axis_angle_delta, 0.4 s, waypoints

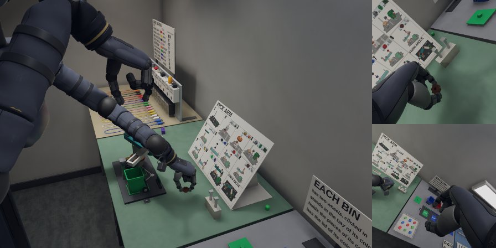R 421 -302 556, 0 0 -100, 98 19 0, 23, tips 14 21 124, 15 74 125, 6 43 74, -10 40 66, -21 39 59. L 591 -32 54, 1 0 -100, -99 12 -1, 9, tips 15 -30 124, 16 -63 126, 6 -44 66, -10 -41 58, -21 -40 53. Base. Camera 426 -872 788, 17 87 -47, 98 -18 1

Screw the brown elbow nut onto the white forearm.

right position: 0.0 0.1 0.0; rotation: -0.93 -0.32 -0.19 0.1; gripper: 2.3; thumb: 0.0 0.0 0.0; index: 0.0 0.0 0.0; middle: 0.0 0.0 -0.1; ring: 0.0 0.1 -0.1; little: 0.0 0.0 0.0
left position: -3.7 5.3 7.6; rotation: 0.02 0.03 -1.00 6.7; gripper: 0.0; thumb: 0.2 -1.6 -0.5; index: 0.3 1.7 -0.6; middle: 0.0 -0.1 -0.3; ring: 0.0 0.0 -0.1; little: 0.0 -0.1 -0.1
base: 0.0 0.0 0.0
